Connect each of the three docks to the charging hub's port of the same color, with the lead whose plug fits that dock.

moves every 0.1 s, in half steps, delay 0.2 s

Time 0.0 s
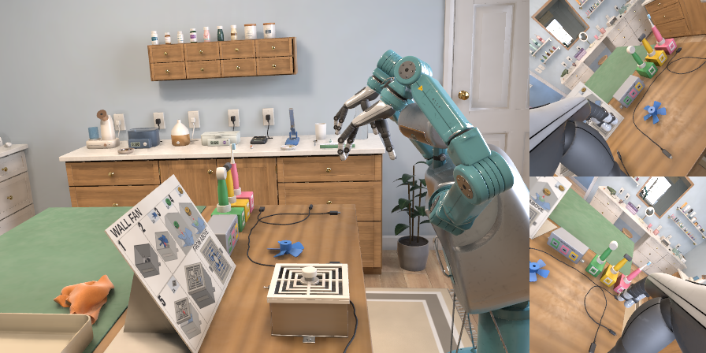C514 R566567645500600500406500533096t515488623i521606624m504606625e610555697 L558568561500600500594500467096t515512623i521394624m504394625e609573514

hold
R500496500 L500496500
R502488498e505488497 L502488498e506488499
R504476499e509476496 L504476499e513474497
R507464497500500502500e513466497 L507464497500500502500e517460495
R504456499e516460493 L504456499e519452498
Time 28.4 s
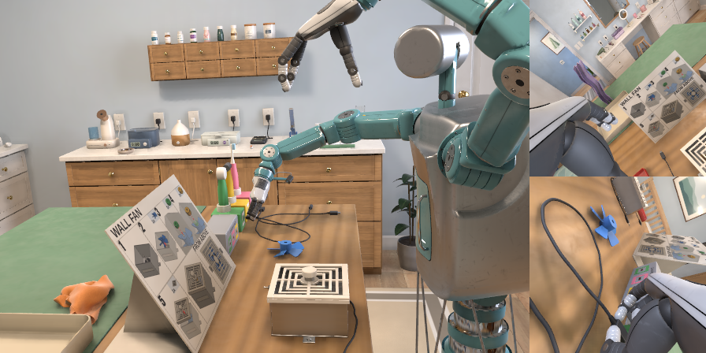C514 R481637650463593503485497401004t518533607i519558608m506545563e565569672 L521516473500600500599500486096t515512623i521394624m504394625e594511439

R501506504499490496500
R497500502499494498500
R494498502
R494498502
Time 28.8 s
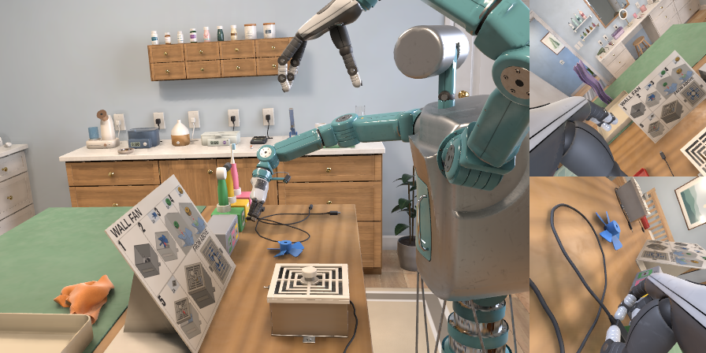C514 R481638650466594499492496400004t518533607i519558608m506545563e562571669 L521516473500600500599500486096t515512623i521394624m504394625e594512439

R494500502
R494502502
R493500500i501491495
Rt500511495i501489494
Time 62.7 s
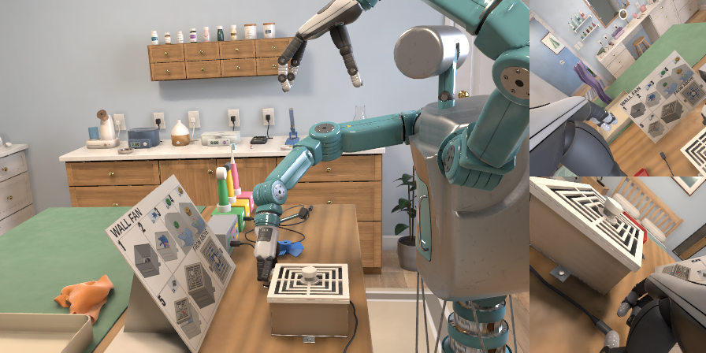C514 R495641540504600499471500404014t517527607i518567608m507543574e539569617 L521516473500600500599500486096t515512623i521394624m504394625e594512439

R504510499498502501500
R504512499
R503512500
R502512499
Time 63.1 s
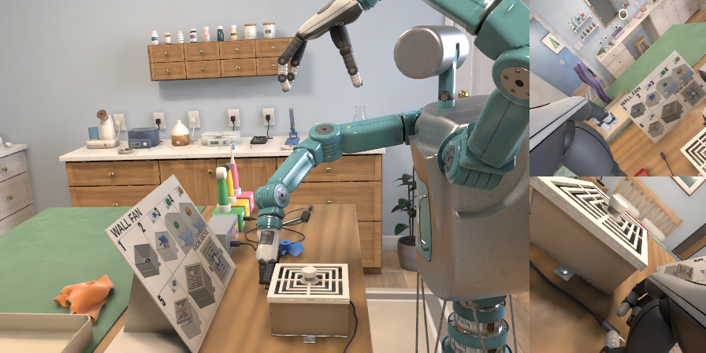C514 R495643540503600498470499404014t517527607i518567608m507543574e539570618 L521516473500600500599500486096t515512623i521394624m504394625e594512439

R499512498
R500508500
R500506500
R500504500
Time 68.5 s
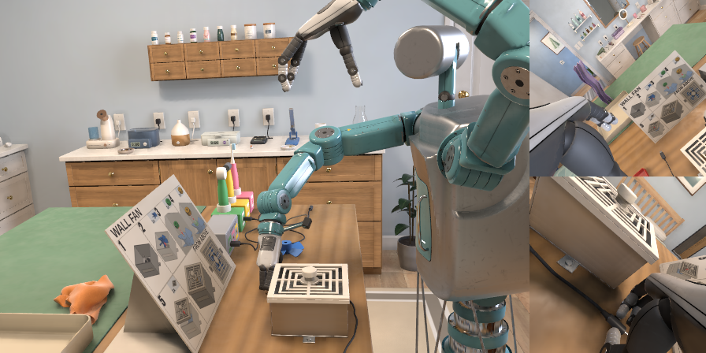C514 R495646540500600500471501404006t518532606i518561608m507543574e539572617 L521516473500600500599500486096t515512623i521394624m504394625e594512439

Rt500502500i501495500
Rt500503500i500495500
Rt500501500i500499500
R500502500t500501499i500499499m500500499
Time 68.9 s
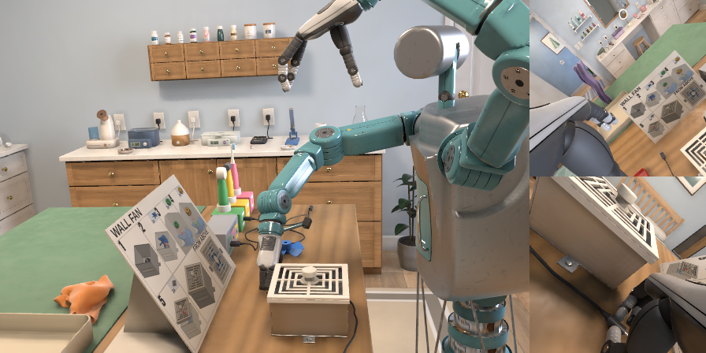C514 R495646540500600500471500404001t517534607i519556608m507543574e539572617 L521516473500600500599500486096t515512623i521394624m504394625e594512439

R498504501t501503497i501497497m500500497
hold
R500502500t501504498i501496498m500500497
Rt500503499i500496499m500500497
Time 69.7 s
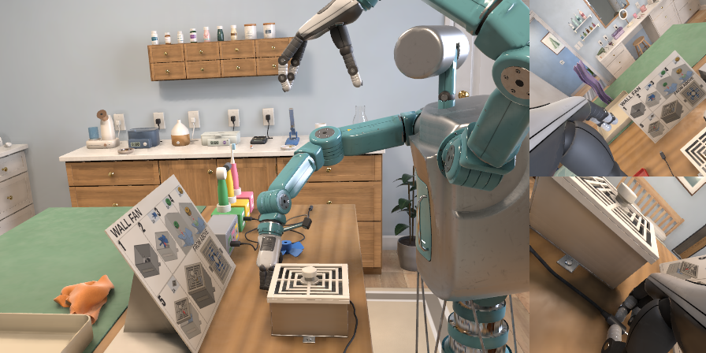C514 R495646540500600500471500404000t518535606i519555607m507544568e539573617 L521516473500600500599500486096t515512623i521394624m504394625e594512439

hold
Rm500500497
hold
hold
R500498500t500504498m500501499
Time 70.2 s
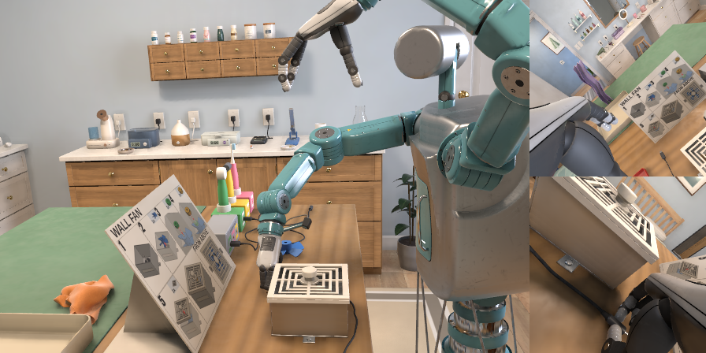C514 R495646540500600500471500404000t518535606i519555607m507544564e539573617 L521516473500600500599500486096t515512623i521394624m504394625e594512439

R501494502i501496498
R501488502t500505498i501495498m500501499
R498482501
R500478500
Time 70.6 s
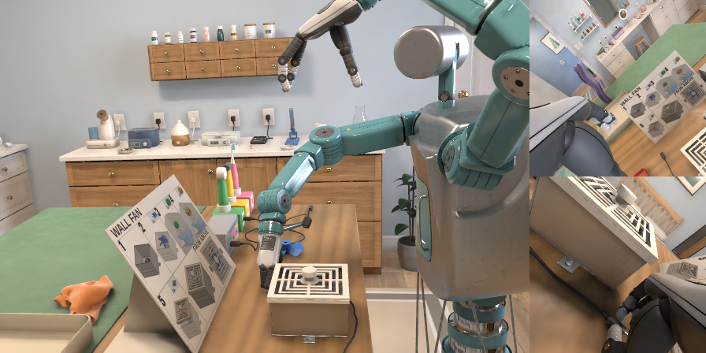C514 R495645540500600501471501404000t518535606i519555607m507545563e539572618 L521516473500600500599500486096t515512623i521394624m504394625e594512439

R500476500
R501468502
R504458505
R518456521
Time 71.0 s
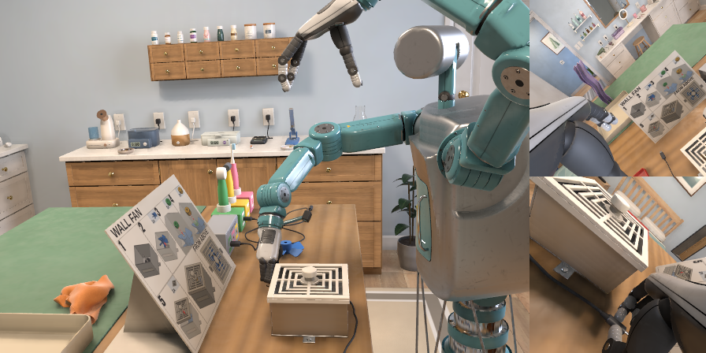C514 R495640540500600501471501404000t517535606i519555608m507545563e539568619 L521516473500600500599500486096t515512623i521394624m504394625e594512439

R532460541500502500500e504448556
R541470556500504500500e510444567
R546482563499506498500e515448568
R549490566500508497500
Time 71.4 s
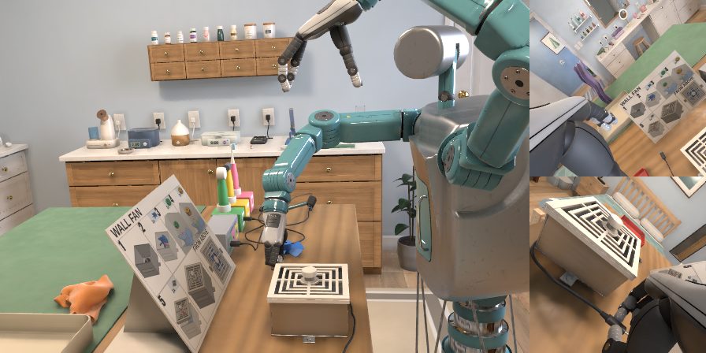C514 R501632547499600501470500405000t517535606i519555608m507545563e540558629 L521516473500600501599500486096t515512623i521394624m504394625e594512439

R550494568502510499500
R550498568502512499500
R549500570500512500500
R548500572499514498500e535486571
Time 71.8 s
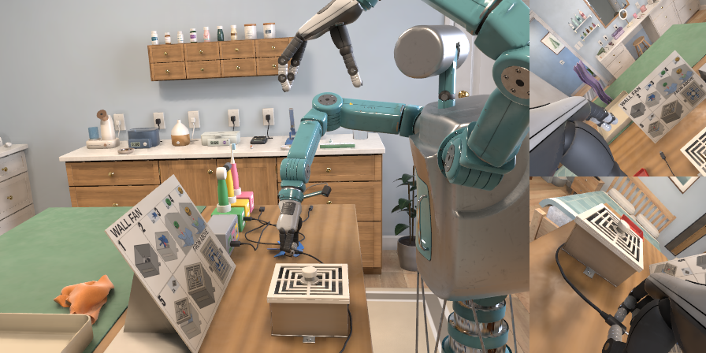C514 R511630561500600501463500407000t517535606i519555608m507545563e544548642 L521516473500600501599500486096t515512623i521394624m504394625e594512439

R545500571500516497500e538504576
R543502572500518497500
R540500575500518500500
R538502576500518500500
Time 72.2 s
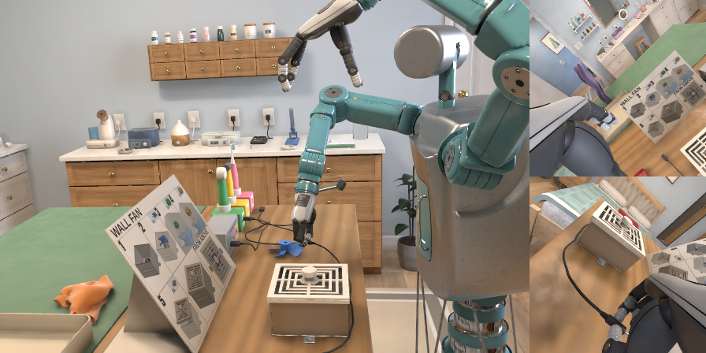C514 R520630576500600500453500412000t517535606i519555608m507545563e553547657 L521516473500600501599500486096t515512623i521394624m504394625e594512439

R537504574502516499500
R538506572502516499500
R538504572502518499500
R536504576502518499500e581526562
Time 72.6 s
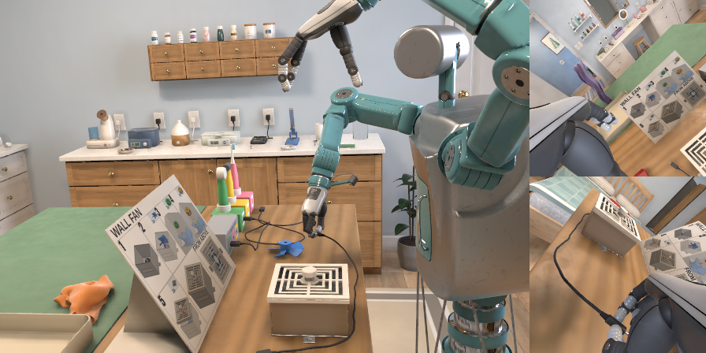C514 R528631592500600500442500418000t517535606i519555608m507545563e565551672 L521516473500600501599500486096t515512623i521394624m504394625e594512439

R534504577500516500500e592532561
R535506578500516500500e599532554
R535506578502518499500e603526546
R535504578502518499500e609528537
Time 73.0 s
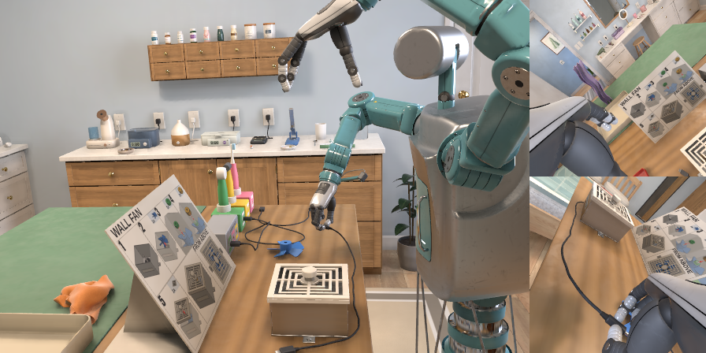C514 R536632607499600500432500426000t517535606i519555608m507545563e584557685 L521516473500600501599500486096t515512623i521394624m504394625e594512439

R531504579500518500500
R528504581500516500500t502504499i501495497
R525502581500516497500
R523500582502518499500
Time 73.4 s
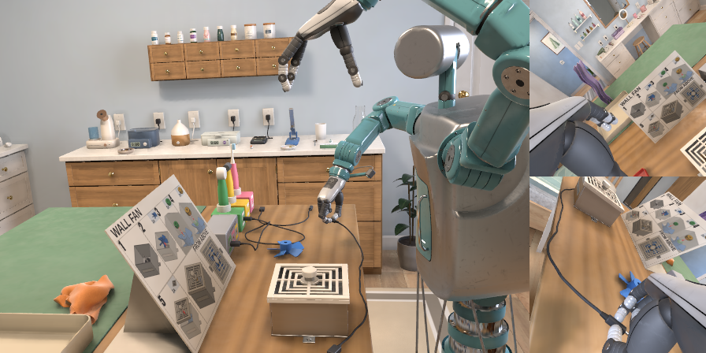C514 R542633624499600500424499435000t518535606i519555608m507545563e607562691 L521516473500600501599500486096t515512623i521394624m504394625e594512439

R523498582500518500500
R523500582500518500500
R522500583502516499500
R517500584502518499500e567514483
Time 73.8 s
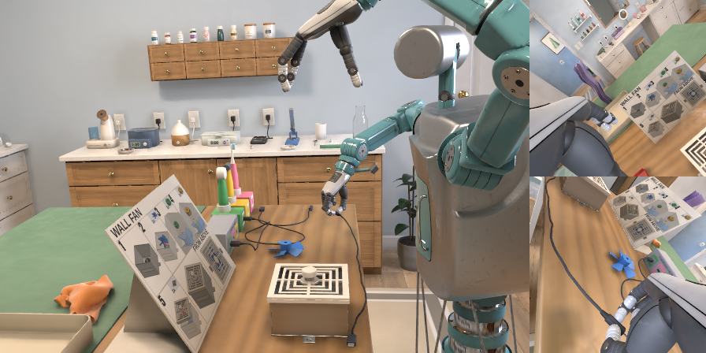C514 R547632641500600500416500446001t519534607i519555607m507545563e627565690 L521516473500600501599500486096t515512623i521394624m504394625e594512439

R516500583500518500500e559516482
R515500581500518500500e550512483
R514500579500516500500e541508485
R510500582500516500500e531508488
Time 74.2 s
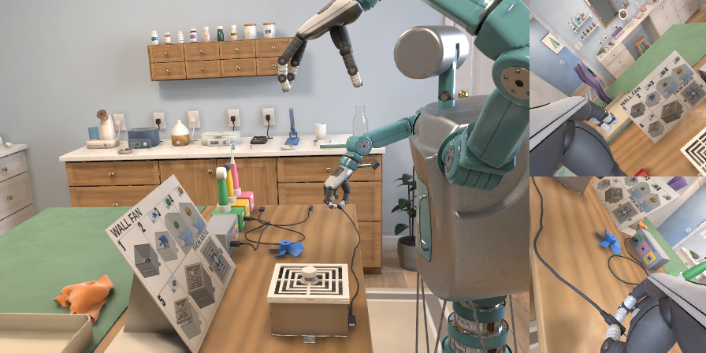C514 R551632658500600500410500457001t519534607i519555607m507545563e640568686 L521516473500600501599500486096t515512623i521394624m504394625e594512439

R510500585502518499500e525506489
R510498587502516499500e518506491
R508496586500514500500e511506495
R502496583500512500500e500502500
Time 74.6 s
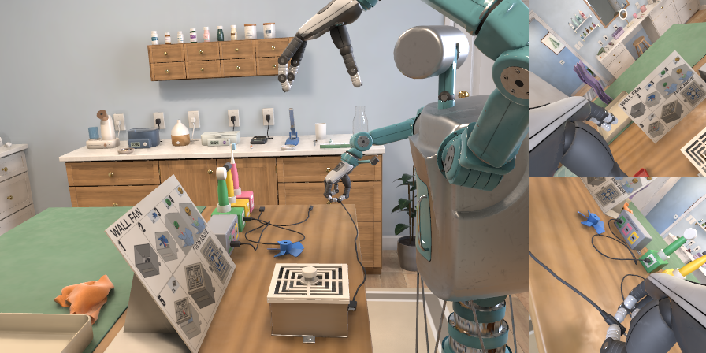C514 R553632675500600500405500467001t519534607i519555607m507545563e645569684 L521516473500600500599500486096t515512623i521394624m504394625e594512439

R494498579500510500500t499505498e485500506
R487520567502508499500e477500509
R487546549
R492558526503504500500
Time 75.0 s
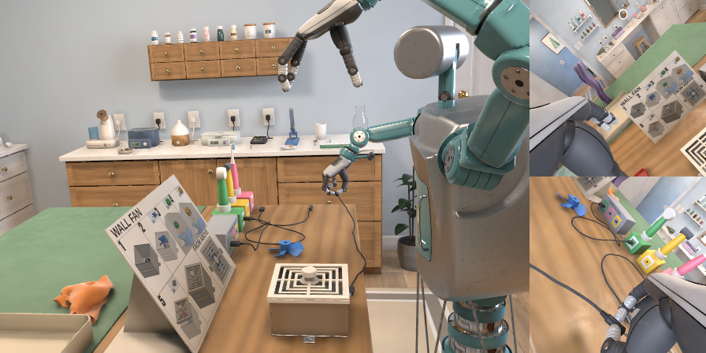C514 R553633691500600499403500474000t518534607i519555607m507545563e643570685 L521516473500600500599500486096t515512623i521394624m504394625e594512439

R497554510
R501542502
R501530502500500500500t500504498i500496498
R501518502t500501499i500499499
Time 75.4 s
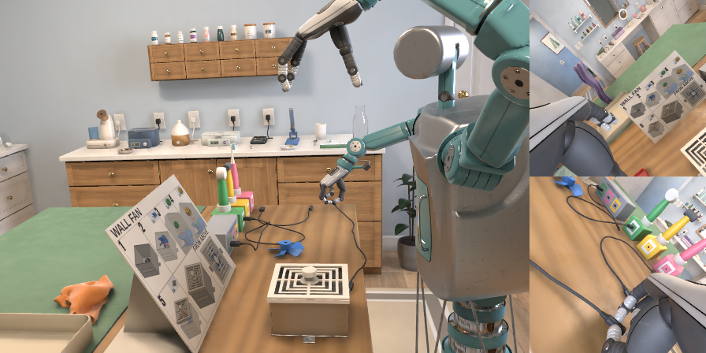C514 R552644695500600500403500476000t518535607i519555607m507545563e639570686 L521516473500600500599500486096t515512623i521394624m504394625e594512439

Rt500499500i500501500
Rt500499500i500501500
Rt500498500i500502500
Rt500497501i500502500
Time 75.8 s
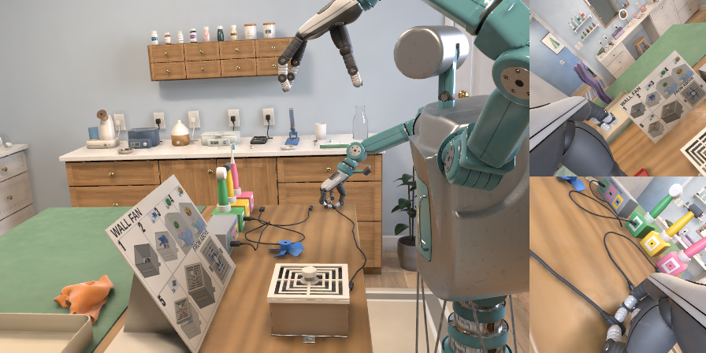C514 R552646695500600500403500476003t518533606i519557608m507545563e638569687 L521516473500600500599500486096t515512623i521394624m504394625e594512439

Rt500494501i499508500m500500502
Rt500492501i499510500m500499506
Ri499508500
Rt499496500m499500506
R500498500t499499499m499500506
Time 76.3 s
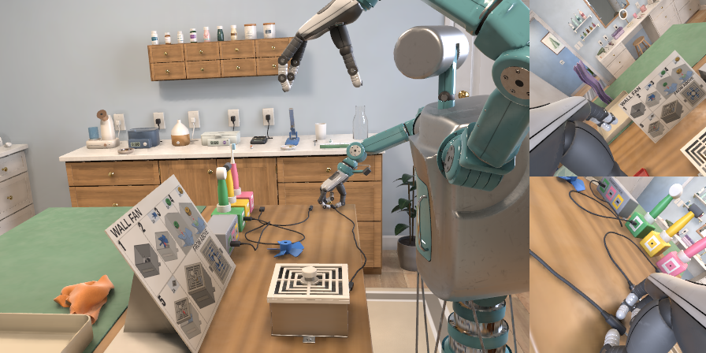C514 R552646695500600500403500476014t518526607i518565608m507544567e638569687 L521516473500600500599500486096t515512623i521394624m504394625e594512439

R499492498
R499484498t500502499
R499474498m500500501
R500464500
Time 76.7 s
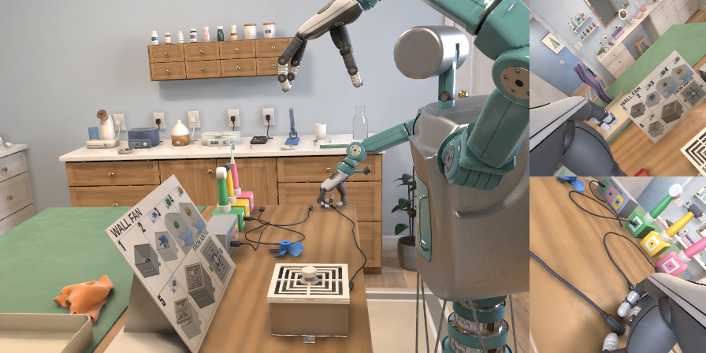C514 R552645695500600500403500476016t517524606i517568608m506544573e638569687 L521516473500600500599500486096t515512623i521394624m504394625e594512439

R500458500
R499456498
R499470498
hold
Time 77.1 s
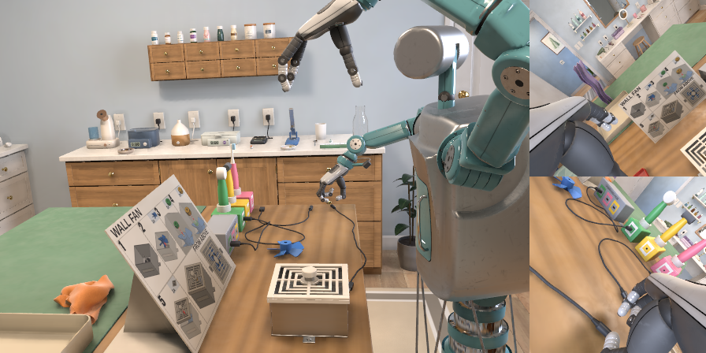C514 R552637695500600500403500476015t517526606i517568608m506544574e641569686 L521516473500600500599500486096t515512623i521394624m504394625e594512439

hold
hold
R497498472500498500500t500497501i499503500
R497496445500496500500
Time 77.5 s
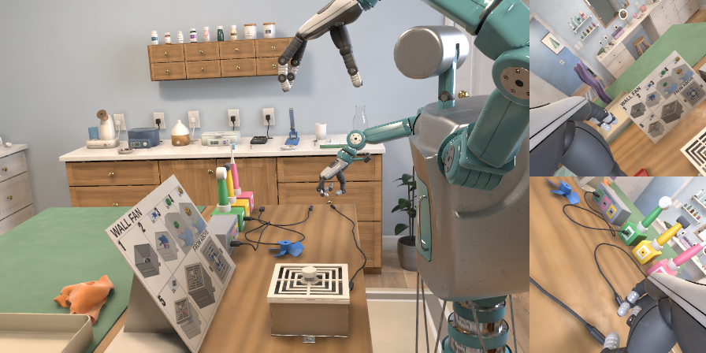C514 R552635695500600500403500476015t517526606i517568608m506544574e641569686 L521516473500600500599500486096t515512623i521394624m504394625e594512439

R495494419501490502500t500498500
R495494405503480500500
R494492390504466502500e490496503
R495490382504456502500e482500506
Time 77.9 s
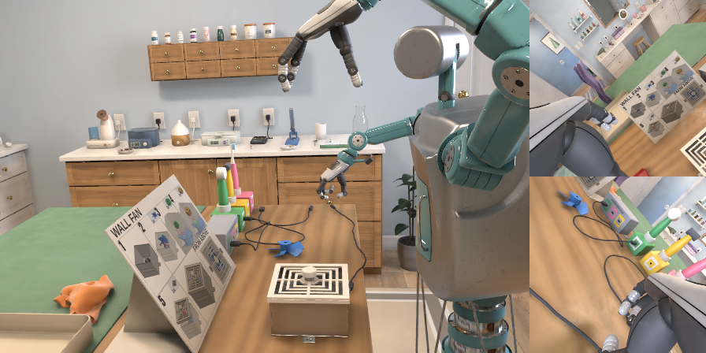C514 R551634680500600501405500469019t517524606i517571608m506544574e642567685 L521516473500600500599500486096t515512623i521394624m504394625e594512439

R498492382505448504500e468498511
R497494388506442505500e453492514
R496498394505440504500e443490517
R493496396504440505500
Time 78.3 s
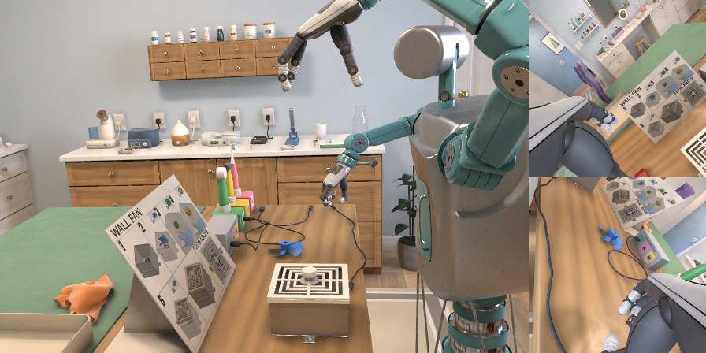C514 R550632656496600505422500438019t517524606i517571608m506544574e636567688 L521516473500600500599500486096t515512623i521394624m504394625e594512439

R493494399503442508500
R493496399503442508500
R493496399503442508500
R494494398502440506500
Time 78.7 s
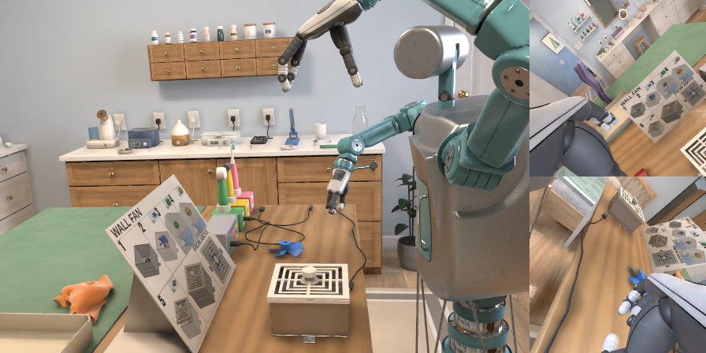C514 R548631635489599506454500411019t517524606i517571608m506544574e620564691 L521516473500600500599500486096t515512623i521394624m504394625e594512439

R495492399500440507500e388482490
R497492398500442507500e384480481
R497492398499442508500e383484469
R497492398499442508500e383488459
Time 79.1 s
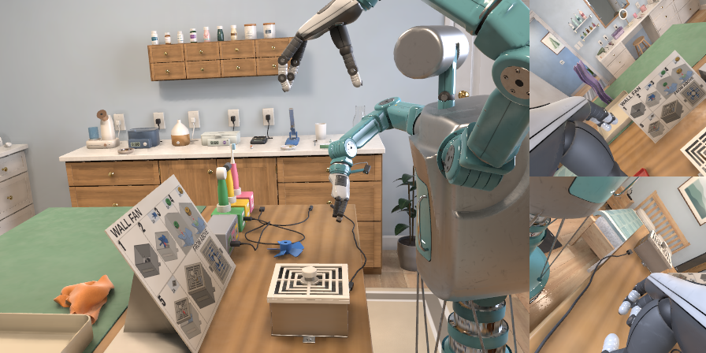C514 R546630614482598501495501400019t517524606i517571608m506544574e597560689 L521516473500600500599500486096t515512623i521394624m504394625e594512439

R494492398496442508500e384492446
R494494398496442508500e387496437
R493494399496442508500
R492494402496440508500
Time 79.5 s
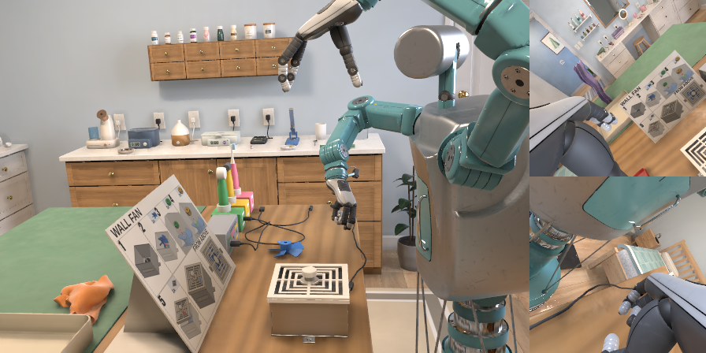C514 R545628592478597491537500407019t517524606i517571608m506544574e572558678 L521516473500600500599500486096t515512623i521394624m504394625e594512439

R491492400495440506500
R490490398494442505500e419518403
R490492398494444505500e429518396
R491496397494448505500e438522392
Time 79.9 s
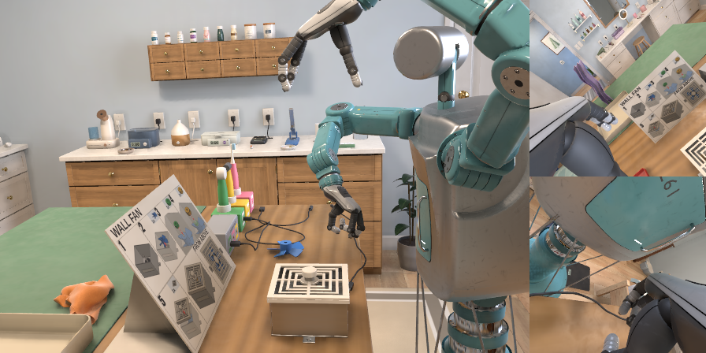C514 R543627571480596479572500431019t517524606i517571608m506544574e553562660 L521516473500600500599500486096t515512623i521394624m504394625e594512439

R493504399494456505500e448526389
R492508402495464504500e461524392
R494518410497476502500e473524403
R496528424497486502500e484526417
